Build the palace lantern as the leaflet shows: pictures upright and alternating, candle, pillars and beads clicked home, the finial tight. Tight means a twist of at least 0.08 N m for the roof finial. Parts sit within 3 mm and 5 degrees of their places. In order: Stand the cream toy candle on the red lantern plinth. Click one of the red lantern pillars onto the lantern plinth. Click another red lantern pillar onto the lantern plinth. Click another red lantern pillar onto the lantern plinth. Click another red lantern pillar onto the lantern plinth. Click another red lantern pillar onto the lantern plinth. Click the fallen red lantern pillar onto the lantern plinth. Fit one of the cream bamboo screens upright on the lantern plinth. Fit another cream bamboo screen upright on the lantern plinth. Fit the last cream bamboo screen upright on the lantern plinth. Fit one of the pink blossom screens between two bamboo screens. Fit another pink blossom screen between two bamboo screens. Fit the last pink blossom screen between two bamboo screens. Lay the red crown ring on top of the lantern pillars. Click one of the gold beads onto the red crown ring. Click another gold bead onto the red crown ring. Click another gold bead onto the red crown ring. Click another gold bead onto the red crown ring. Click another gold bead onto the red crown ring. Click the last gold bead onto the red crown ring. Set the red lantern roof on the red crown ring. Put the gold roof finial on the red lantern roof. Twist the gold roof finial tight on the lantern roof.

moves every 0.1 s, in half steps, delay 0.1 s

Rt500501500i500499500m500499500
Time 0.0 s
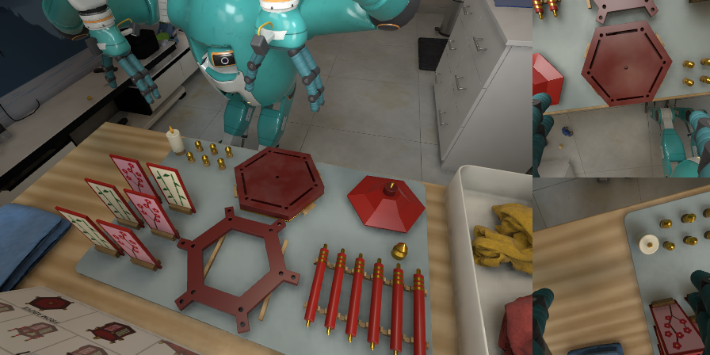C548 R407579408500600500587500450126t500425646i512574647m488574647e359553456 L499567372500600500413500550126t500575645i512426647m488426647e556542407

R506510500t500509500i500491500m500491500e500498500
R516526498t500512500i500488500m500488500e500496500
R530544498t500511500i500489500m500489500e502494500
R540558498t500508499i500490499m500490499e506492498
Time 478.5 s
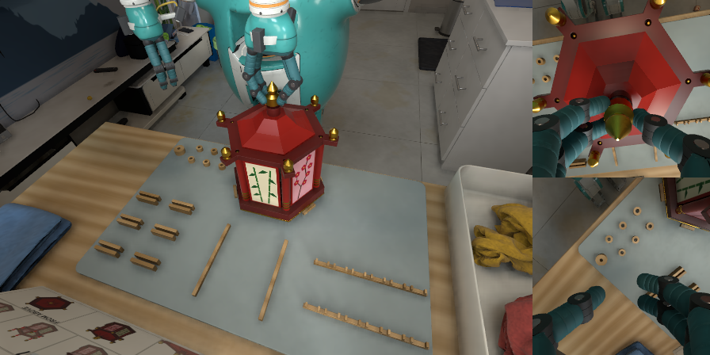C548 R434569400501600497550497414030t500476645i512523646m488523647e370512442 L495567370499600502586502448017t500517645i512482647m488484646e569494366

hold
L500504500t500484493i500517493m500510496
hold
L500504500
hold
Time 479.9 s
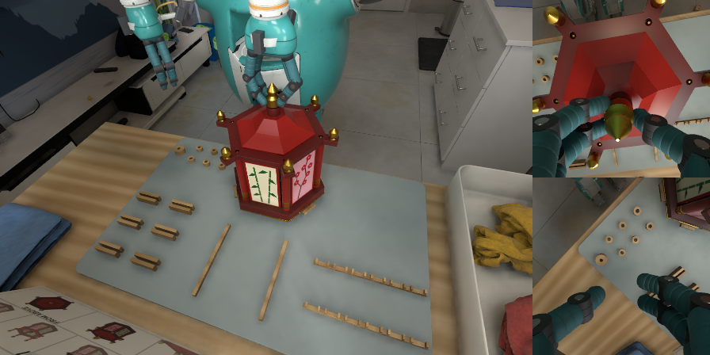C548 R434569400501600497550497414030t500476645i512523646m488523647e370512442 L495568370499600502585502448017t500517645i512482647m488485646e569494366

L500502500500516500500t500487495i500513495m500507497
L500502500500522500500
L500502500500530500500t500488496m500507498
L500502500500536500500t500489496m500506498
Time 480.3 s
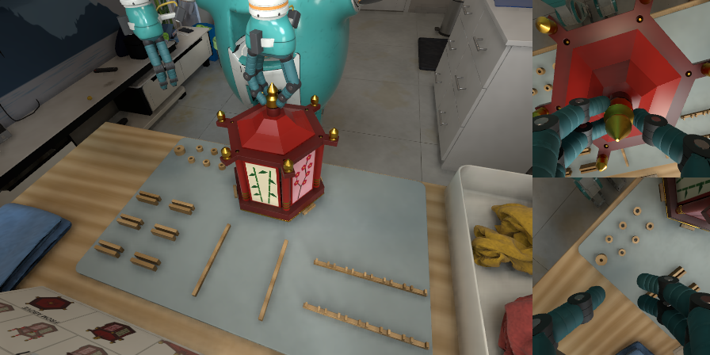C548 R434569400501600497550497414030t500476645i512523646m488523647e370512442 L495568370500600502577502436017t500517645i512482647m488484646e569495365

L500502500500538500500
L500502500500538500500
L500502500500538498500
L500502500500540498500
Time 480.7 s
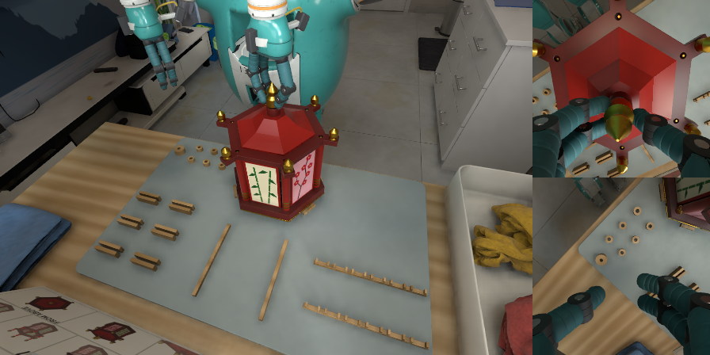C548 R434569400501600497550497414030t500476645i512523646m488523647e370512442 L495568370501600502554501416017t500517645i512482647m488484646e568497364

L500502500500540500500
L500500500500538500500
L500502500500538500500t500490497i500512496
L500502500500540500500
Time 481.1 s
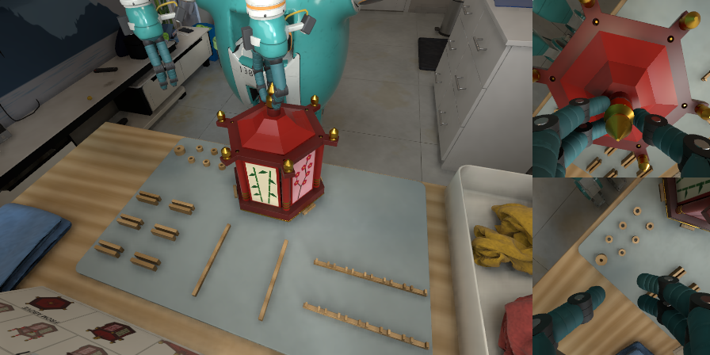C548 R434569400501600497550497414030t500476645i512523646m488523647e370512442 L495568370502600502527501404017t500518645i512482647m488484646e568499363

L500502500500540500500m500505499
L500502500500538500500t500489496
L500502500500538500500
L500502500500538500500
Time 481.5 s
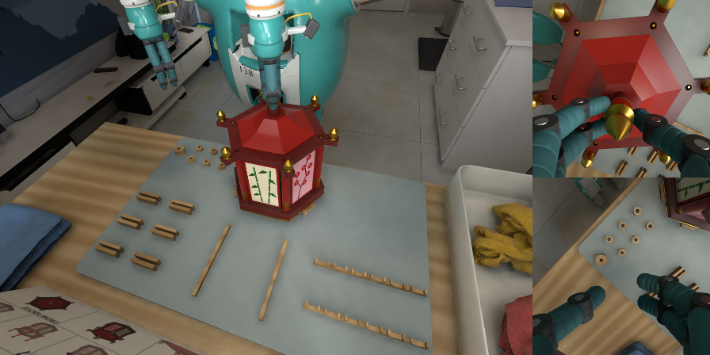C548 R434569400501600497550497414030t500476645i512523646m488523647e370512442 L495568370502600501499501400018t500518645i512482647m488484646e568501362

L500502500500540500500
L500502500500540500500
L500502500500538500500
L500502500500538500500
